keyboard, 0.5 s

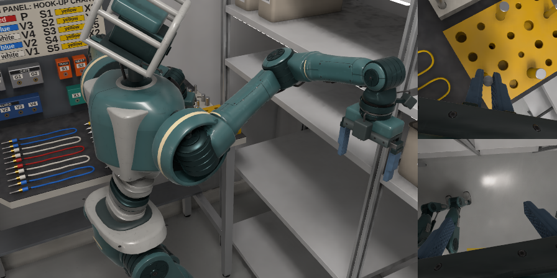R 336 570 796, 0 100 0, 59 0 -81, 110. L -100 834 1477, 12 91 41, 96 0 -28, 14. Base. Camera 936, 0 54 84, 100 1 0

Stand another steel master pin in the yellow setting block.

L> f9 x14
